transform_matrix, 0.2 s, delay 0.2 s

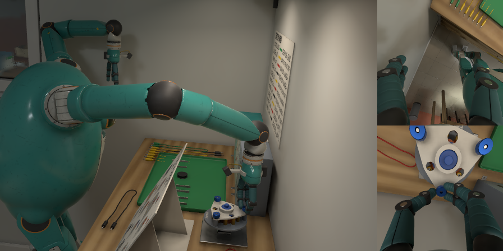R 507 -461 101, 0 1 -100, 20 98 1, 12, tips 0 -15 145, 12 15 146, -12 14 146. L 253 375 298, 0 0 -100, 0 -100 0, 126, tips 0 75 145, 12 -74 147, -12 -74 147. Base. Camera -51 -1385 691, 34 89 -31, 94 -34 7
right matrix: -0.979 0.202 0.000 0.507 0.202 0.979 0.007 -0.461 0.001 0.007 -1.000 0.101; gripper: 0.012; thumb: 0.000 -0.015 0.145; index: 0.012 0.015 0.146; middle: -0.012 0.014 0.146
left matrix: 1.000 0.000 0.002 0.253 0.000 -1.000 0.003 0.375 0.002 -0.003 -1.000 0.298; gripper: 0.126; thumb: 0.000 0.075 0.145; index: 0.012 -0.074 0.147; middle: -0.012 -0.074 0.147
base: 0.000 0.000 0.000

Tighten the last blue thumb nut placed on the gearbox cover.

right matrix: -0.518 0.856 0.003 0.506 0.856 0.518 0.003 -0.461 0.001 0.004 -1.000 0.101; gripper: 0.000; thumb: 0.000 -0.007 0.141; index: 0.012 0.008 0.144; middle: -0.012 0.008 0.144
left matrix: 1.000 0.000 0.002 0.253 0.000 -1.000 0.003 0.376 0.002 -0.003 -1.000 0.298
